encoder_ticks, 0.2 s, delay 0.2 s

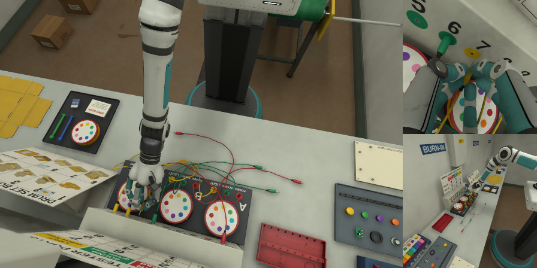R joints 12 67 84 -16 -25 118, 808 -117 139, 80 -6 -60, -25 -94 -23, 17, tips 0 -16 147, 15 -5 147, 10 13 146, -10 14 147, -16 -6 147. Torso joints 850. Base. Camera 808 116 819, -37 -15 -92, -24 97 -6
2187,2816,3004,1865,1764,3387,17,0,-16,147,15,-5,147,10,13,146,-10,14,147,-16,-6,147,850,0,0,2048

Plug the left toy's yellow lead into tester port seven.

2189,2830,2986,1829,1753,3404,14,0,-16,147,15,-5,147,10,13,146,-12,1,142,-10,6,142,850,0,0,2048
